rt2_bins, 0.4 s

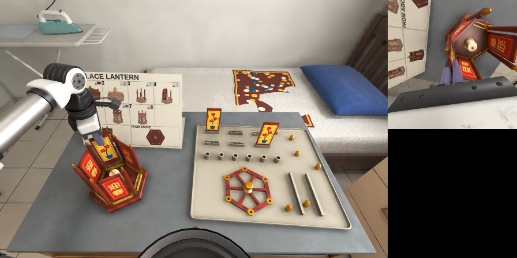R 632 296 180, 0 1 -100, -90 -44 -1, 4. Base. Head 0 47. Camera 250 0 645, 68 0 -73, 0 -100 0

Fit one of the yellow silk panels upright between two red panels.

0 129 126 115 133 132 128 255 128 128 128 128 128
